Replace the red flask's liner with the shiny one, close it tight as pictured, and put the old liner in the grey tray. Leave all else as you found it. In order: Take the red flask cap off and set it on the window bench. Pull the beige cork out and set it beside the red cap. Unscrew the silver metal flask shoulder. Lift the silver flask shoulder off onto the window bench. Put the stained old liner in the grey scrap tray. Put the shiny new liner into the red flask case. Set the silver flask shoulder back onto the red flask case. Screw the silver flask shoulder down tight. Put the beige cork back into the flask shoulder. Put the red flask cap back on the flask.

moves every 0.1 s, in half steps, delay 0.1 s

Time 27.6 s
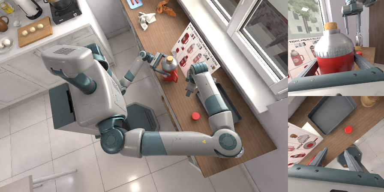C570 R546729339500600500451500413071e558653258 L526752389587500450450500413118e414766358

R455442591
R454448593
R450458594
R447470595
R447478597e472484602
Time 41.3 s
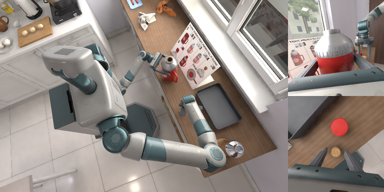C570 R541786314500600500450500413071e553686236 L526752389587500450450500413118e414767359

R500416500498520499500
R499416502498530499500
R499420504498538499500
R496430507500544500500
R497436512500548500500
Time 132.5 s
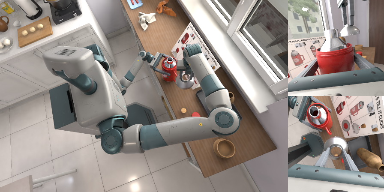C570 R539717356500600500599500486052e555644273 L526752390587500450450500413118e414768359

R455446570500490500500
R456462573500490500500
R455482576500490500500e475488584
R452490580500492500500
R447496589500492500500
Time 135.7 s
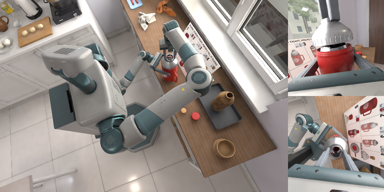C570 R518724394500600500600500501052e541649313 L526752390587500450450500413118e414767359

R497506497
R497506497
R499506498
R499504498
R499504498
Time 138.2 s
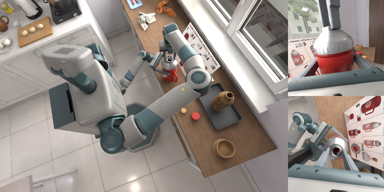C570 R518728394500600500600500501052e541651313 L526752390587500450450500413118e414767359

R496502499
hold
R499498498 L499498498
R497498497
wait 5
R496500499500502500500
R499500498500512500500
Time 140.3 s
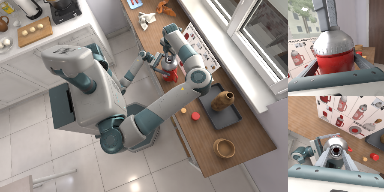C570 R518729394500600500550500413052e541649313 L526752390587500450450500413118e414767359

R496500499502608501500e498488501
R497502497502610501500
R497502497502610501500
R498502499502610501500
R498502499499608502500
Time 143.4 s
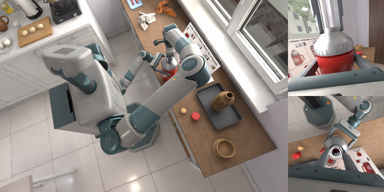C570 R518729394500600500523500597052e533629317 L526752390587500450450500413118e414767359

R498500499502602501500
R498500499500586500500
R498500499500570500500
R499500498500546500500
R499500498
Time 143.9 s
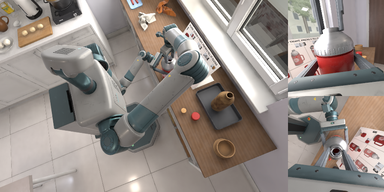C570 R518729394500600500578500563052e530624319 L526752390587500450450500413118e414767359

hold
hold
hold
R499498498
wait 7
R499498498500500500514
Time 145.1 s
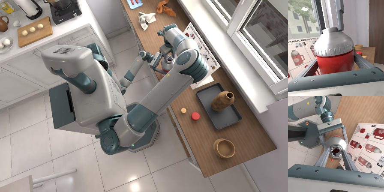C570 R518729394500600500582500558052e530624319 L526752390587500450450500413118e414767359

R499498498500500500511
hold
hold
R499498498500498500500
R499498498500488500500
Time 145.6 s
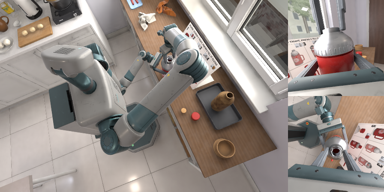C570 R518729394500600500581500558063e530624319 L526752390587500450450500413118e414767359

R499500498501472498500
R499498498501446498500
R499498498500420500500
R499498498500394500500
R499500496500376500500
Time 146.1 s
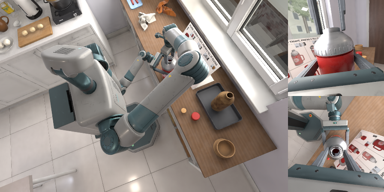C570 R518729394500600500552500586063e532627318 L526752390587500450450500413118e414767359

R499498498502364501500
R499498498502358501500
R499498498500356500500
R499498498501356498500
R499498498501358498500
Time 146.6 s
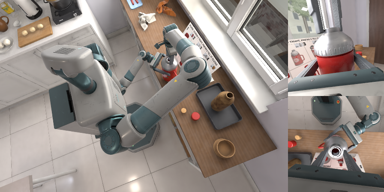C570 R518729394500600500456500590063e536635316 L526752390587500450450500413118e414767359

R499498498501358498500
R499498498500358500500
R497498497500358500500
R497498497500358500500e508524494
R497498495500356500500
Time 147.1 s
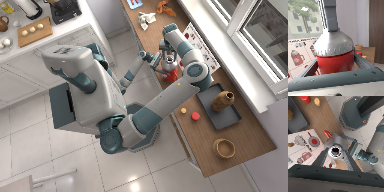C570 R518729395500600500400500510063e539641315 L526752390587500450450500413118e414767359

R499498496500356500500
R499498496500356500500
R499498498500358500500
R499498498500358500500
R497498497500358500500e504518499
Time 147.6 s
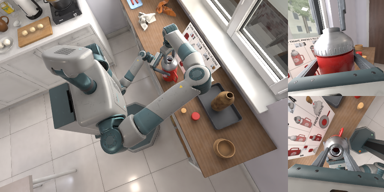C570 R518729394500600500440500420063e540646314 L526752390587500450450500413118e414768359

R497498497500356500500
R497498497500356500500
R497498497500356500500
R499498498500358500500
R501498498501360498500
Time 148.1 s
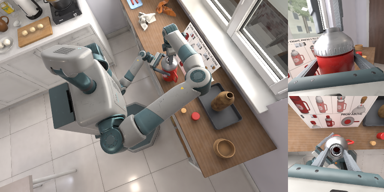C570 R518729394500600500538500408063e541649313 L526752390587500450450500413118e414767359

R499498498501364498500
R499498498500372500500
R499498498500386500500
R499498498500400500500
R499498498500418500500
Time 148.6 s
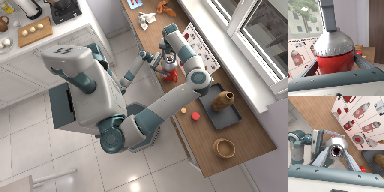C570 R518729394500600500596500471063e541652313 L526752390587500450450500413118e414767359

R499498498500434500500
R499498498500460500500
hold
R499498498501494498500
hold
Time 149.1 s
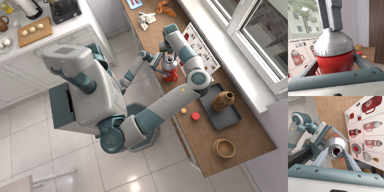C570 R518729394500600500600500500063e541653313 L526752390587500450450500413118e414767359

hold
R499498498500500500460
R499498496500500500460
R499500496500500500460
R499500496502500501490
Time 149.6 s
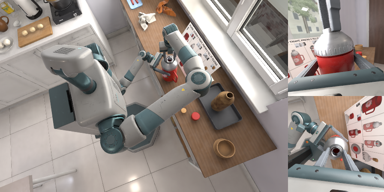C570 R518729394500600500600500501053e541652313 L526752390587500450450500413118e414767359

R499500496502500501490
R499500496500500500490
hold
hold
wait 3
R499500496500516500500
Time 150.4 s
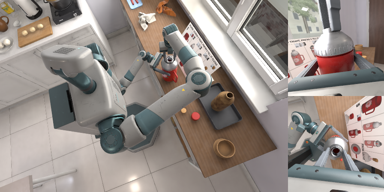C570 R518729394500600500600500501053e542653313 L526752390587500450450500413118e414767359

R499500496500534500500e501494498
R499500496500560500500 Le504502501
R499500496499580502500
R497502495499602502500
R497502495499620502500
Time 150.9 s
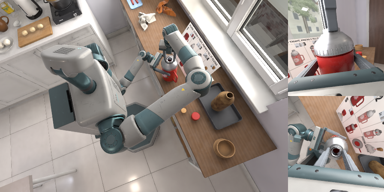C570 R518729394500600500592500460053e541651313 L526752390587500450450500413118e414767359

R497500495499632502500e498488499
R497500495499638502500
R497500497500638500500
R497500497500640500500
R497500497502640501500
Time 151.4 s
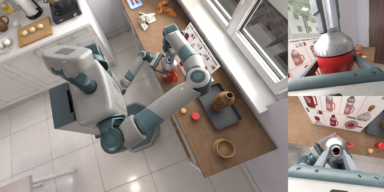C570 R518730394500600500519500402053e541648313 L526752390587500450450500413118e414768359

R499500498502640501500
R499500498502640501500
R499500498502640501500e498482501
R497500497502640501500
R499500498502640501500
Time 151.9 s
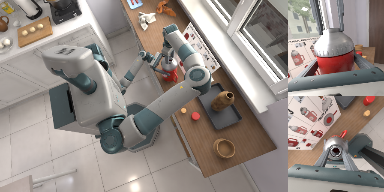C570 R518730394500600500427500431053e540645314 L526752390587500450450500413118e414767359

R498500499500640500500
R499500498500640500500
R499502498500640500500
R501502498500640500500
R501502498500640500500e490476505
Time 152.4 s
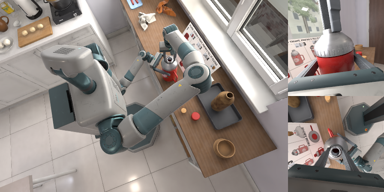C570 R518730394500600500403500524053e539641314 L526752390587500450450500413118e414767359

R502502501500640500500
R502502501500640500500
R502502499501640498500
R501502498501640498500
R501502498501638498500
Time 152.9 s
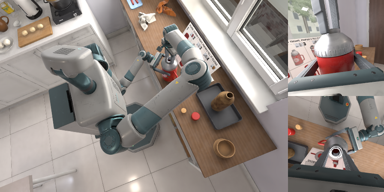C570 R518730394499600500468500595053e537635316 L526752390587500450450500413118e414767359

R501502498501636498500
R502502499500630500500
R502502499500620500500
R502500499500608500500
R501500498500594500500
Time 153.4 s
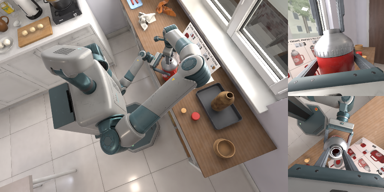C570 R518730394499600501555500583053e534630317 L526752390587500450450500413118e414767359

R501500496500578500500
R501498496498552499500
R501498496498528499500
hold
hold
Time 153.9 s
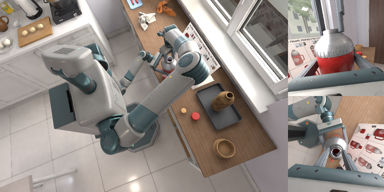C570 R518730394500600500582500558053e532627318 L526752390587500450450500413118e414767359

hold
R501498496500500500514
R501498496500500500510
hold
hold
R497498497500498500500
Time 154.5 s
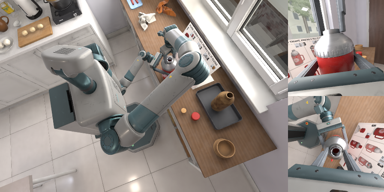C570 R519730394500600500582500558063e532627318 L526752390587500450450500413118e414767359

R497498497500488500500
R497500497500474500500
R499500498501448498500
R499500498501424498500
R497498497500398500500
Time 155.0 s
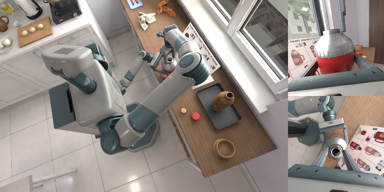C570 R518730394500600500570500571063e533629317 L526752390587500450450500413118e414767359

R499498496500378500500
R499498496500366500500
R499500498500362500500
R497500497502360501500e514530494
R497498497500360500500
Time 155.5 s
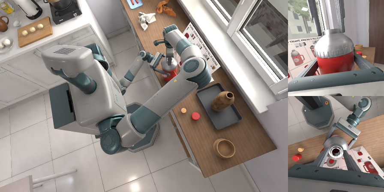C570 R518731394500600500489500599063e537636316 L526752390587500450450500413118e414767359

R499498498502360499500
R499498498501362498500
R499498498500366500500
R499498498500374500500
R497498497500392500500
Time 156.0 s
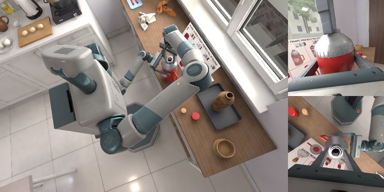C570 R518731394500600500411500545063e539641315 L526752390587500450450500413118e414767359

R499498498500410500500
R499498498500436500500
R499498498500458500500
R499498496500478500500
hold
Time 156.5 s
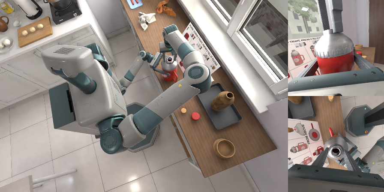C570 R518731394500600500400500493063e539643314 L526752390587500450450500413118e414767359

R499498498
hold
hold
R499498498502500501460
R499498498502500501460
R499498498500500500460
